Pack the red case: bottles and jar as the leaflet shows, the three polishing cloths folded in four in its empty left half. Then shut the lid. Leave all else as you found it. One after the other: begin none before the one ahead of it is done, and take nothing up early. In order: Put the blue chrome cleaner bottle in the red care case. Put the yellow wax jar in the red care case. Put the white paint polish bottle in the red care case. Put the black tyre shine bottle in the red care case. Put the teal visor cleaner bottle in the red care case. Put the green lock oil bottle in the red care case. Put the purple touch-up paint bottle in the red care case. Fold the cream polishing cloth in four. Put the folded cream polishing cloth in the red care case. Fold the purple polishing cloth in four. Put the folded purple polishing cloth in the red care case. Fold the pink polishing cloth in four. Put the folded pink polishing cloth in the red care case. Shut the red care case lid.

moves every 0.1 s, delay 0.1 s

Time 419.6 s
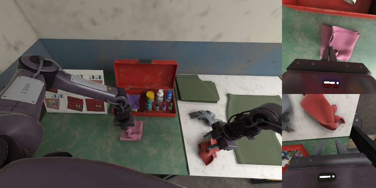C551 R582657299475597501497500400044e627556238 L477681327500600499600500497003e420563321 E517552

L497504500
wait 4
L500500499
hold
L500500499
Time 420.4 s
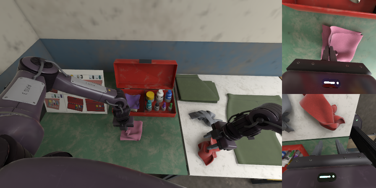C551 R582657299475597501497500400044e627556238 L476683327500600500600500497003e420564321 E517552

hold
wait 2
L497501499500500500510
L496502499500500500517
L495502499
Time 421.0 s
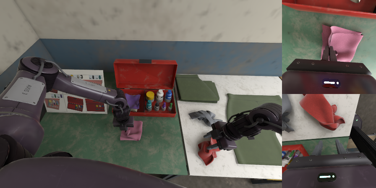C551 R582657299475597501497500400044e627556238 L476683327500600500600500497003e420564321 E517552

L495501499500500500521
L496500498
L496500498
L495500498
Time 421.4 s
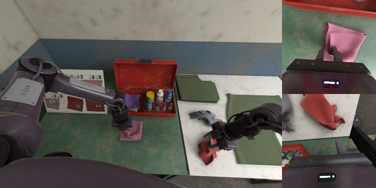C551 R582657299475597501497500400044e627556238 L474684327500600500600500497026e419564320 E517552

L493500498
L491500498
L489500498
L487500497
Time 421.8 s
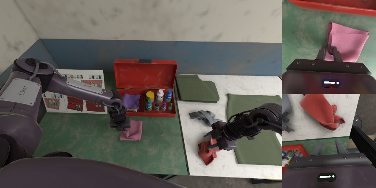C551 R582657299475597501497500400044e627556238 L471684326500600500600500497026e416564320 E517552

L487501497
L490501498e490504494
L493499498500500500504e491505494
L495495499
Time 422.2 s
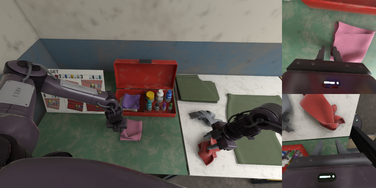C551 R582657299475597501497500400044e627556238 L466685326500600500600500497026e412564317 E517552

L499490500501500500512
L502485501
L504481501500500500506
L509481502
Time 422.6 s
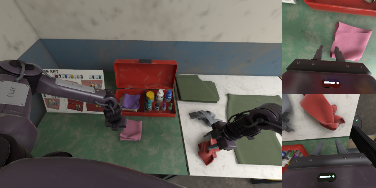C551 R582657299475597501497500400044e627556238 L466680326500600500600500497044e409563316 E517552

L512484502500500500504
L511487502
L508491501
L504495500
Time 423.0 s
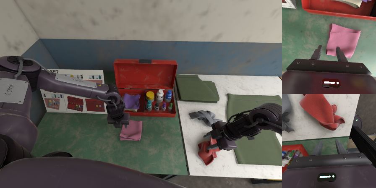C551 R582657299475597501497500400044e627556238 L471673327500600500600500497048e410560317 E517552

L501498499
hold
hold
L501505499500500499500
L502511500500500498500
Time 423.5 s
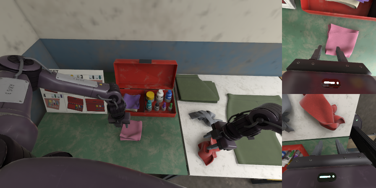C551 R582657299475597501497500400044e627556238 L472673327500600500600500497048e411560318 E517552

L503518500500500497500
L504521500499501497500
L503519501500501497500
L502514501500500497500
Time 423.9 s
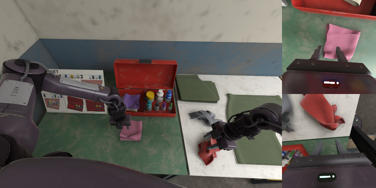C551 R582657299475597501497500400044e627556238 L473680328504600499600496496048e413564318 E517552

L501511499
L500509499
L499507499
L500504500
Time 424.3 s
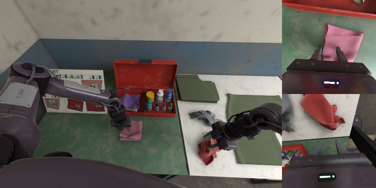C551 R582657299475597501497500400044e627556238 L474686328506600499600494496048e414567317 E517552

L500503499
L499503499
L499502499
hold
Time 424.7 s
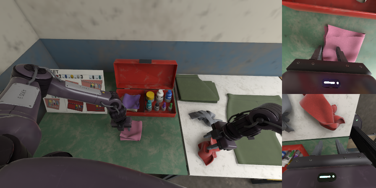C551 R582657299475597501497500400044e627556238 L474687328506600499600493496048e414568318 E517552

hold
L499502499500500500492
hold
hold
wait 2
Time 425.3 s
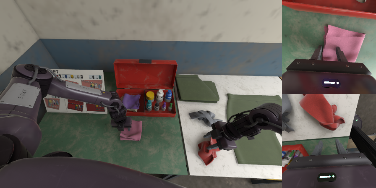C551 R582657299475597501497500400044e627556239 L474687328506600500600494496048e414568318 E517552

hold
L499502499500500500492
hold
hold
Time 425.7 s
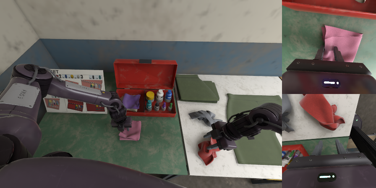C551 R582657299475597501497500400044e627556239 L474687328507600500600493496033e414568318 E517552

hold
L498502499500500500491
hold
hold
hold
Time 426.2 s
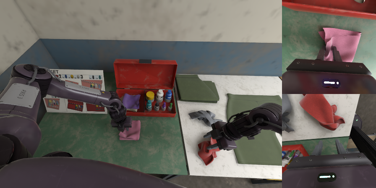C551 R582657299475597501497500400044e627556239 L474687328507600500600493496025e414568318 E517552

L497502498500500501492
hold
hold
hold
L497503499500500501491
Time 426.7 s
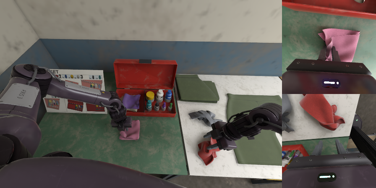C551 R582657299475597501497500400044e627556238 L474687328507600500600493496018e414568318 E517552

hold
L497503498500500501493
L497503498500500501493
L497503499500500501494
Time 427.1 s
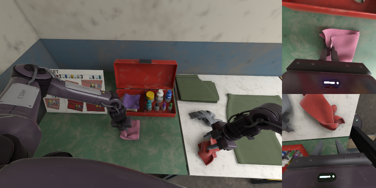C551 R582657299475597501497500400044e627556239 L474687328507600500600493496013e414568318 E517552

hold
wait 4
L497498499e502497502
L497492499e503494503
L499485499500499502500
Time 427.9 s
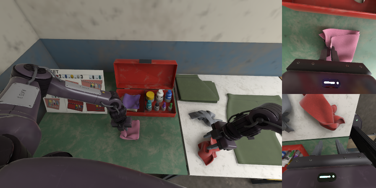C551 R582657299475597501497500400044e627556239 L474686328507600500600493496012e414567318 E517552

L499480499500499503500
L500478499500500503500
L500479499
L501480500500500502500
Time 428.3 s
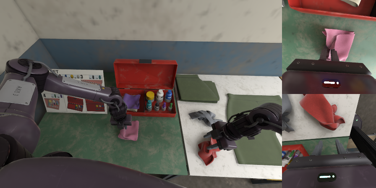C551 R582657299475597501497500400044e627556238 L474679328503600500600497497012e414563318 E517552

L500481500500500503500
L500484499
L500488499500500501500
L500494499
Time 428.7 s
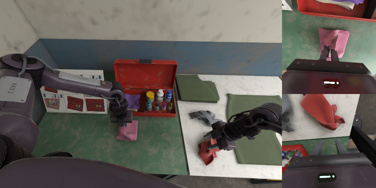C551 R582657299475597501497500400044e627556238 L474670328500600500600500496012e413559319 E517552

L499498499
hold
hold
hold
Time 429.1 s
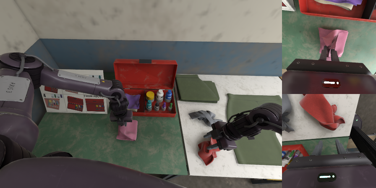C551 R582657299475597501497500400044e627556238 L474669328500600500600500496012e413559319 E517552

hold
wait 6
L500503499
L500508499
L499514499
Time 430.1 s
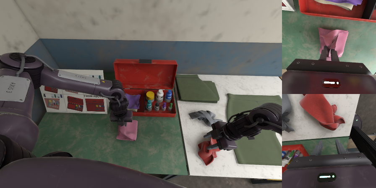C551 R582657299475597501497500400044e627556238 L474669328500600500600500497012e413559319 E517552

L499518499
L499519500
L498518500
L499514499
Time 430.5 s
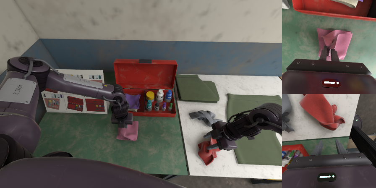C551 R582657299475597501497500400044e627556238 L474677328500600500600500497012e415563319 E517552

L499510499
hold
L498501499500500500515
L498499499500500500512
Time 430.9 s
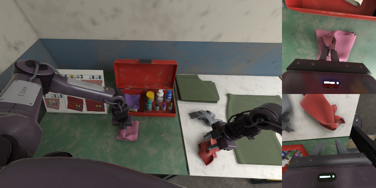C551 R582657299475597501497500400044e627556238 L474682328500600500600500497012e417566319 E517552

L497500499500500500515
L494500499
L490501499500500500506
L488501499
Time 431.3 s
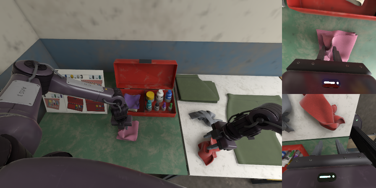C551 R582657299475597501497500400044e627556238 L473682328500600500600500497024e415565319 E517552

L489500499500500500505e496496499
L494496500
L499491500500500500509
L505487500
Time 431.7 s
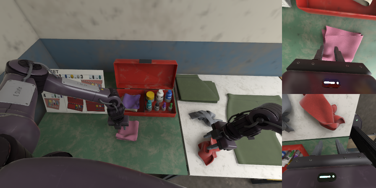C551 R582657299475597501497500400044e627556238 L469682328500600500600500496035e413564318 E517552

L509487499500500500503
L511490498
L510494499
L506497499
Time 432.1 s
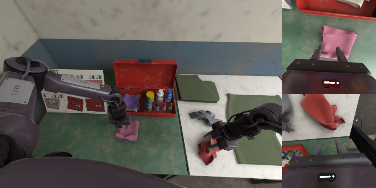C551 R582657299475597501497500400044e627556238 L472677328500600500600500496047e414562319 E517552

hold
hold
hold
L499506499500500500503
